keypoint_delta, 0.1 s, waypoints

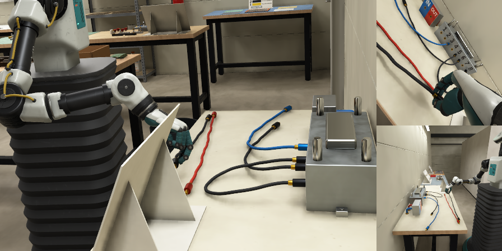R -71 456 1204, 2 98 -18, 100 -1 2, 11, tips 15 31 124, 24 56 125, 7 59 125, -10 40 60, -21 40 54. Base. Camera 521, -3 29 96, 100 9 0

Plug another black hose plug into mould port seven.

R503496505509500501487500503t502525491i498489495m499487494r500501497l500501498 B499500499
